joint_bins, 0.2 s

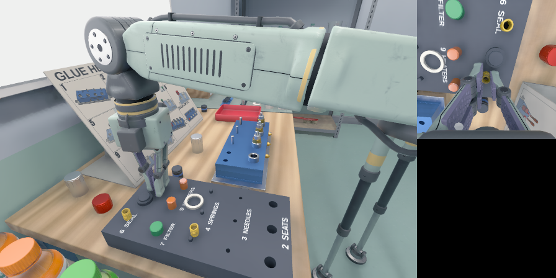R joints -15 106 89 70 -105 -96 -108, 800 -216 21, 0 0 -100, 79 -61 0, 11. Torso joints 587. Base. Camera 828 105 277, -37 -80 -48, -89 45 -6

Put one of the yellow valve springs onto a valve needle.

128 128 128 128 128 128 128 13 128 128 128 128
